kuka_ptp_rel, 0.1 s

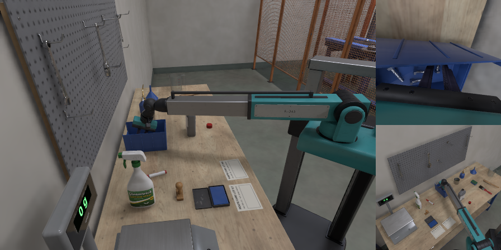R joints 64 86 369 0 -65 73, 477 -888 926, 16 -33 -93, 66 -67 35, 24. Torso joints 712. Camera 1138 38 1659, -67 -56 -49, -63 78 -3

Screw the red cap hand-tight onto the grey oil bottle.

PTP_REL {A1 0.00, A2 0.28, A3 -2.5, A4 0.00, A5 -0.27, A6 0.00}
